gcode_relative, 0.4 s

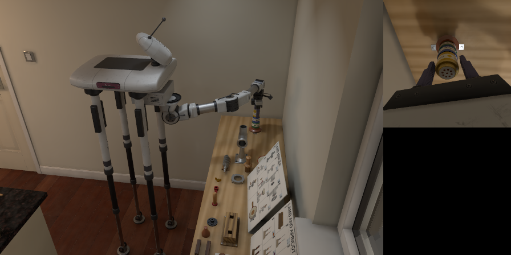R 735 438 135, 0 1 -100, 24 -97 -1, 59. Base. Camera 760 -1635 1235, -20 84 -51, 98 22 -3

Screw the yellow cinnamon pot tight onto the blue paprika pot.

G91 G1 X0.0 Y-0.1 Z0.2 A-0.3 B-0.5 C51.2 S59.2
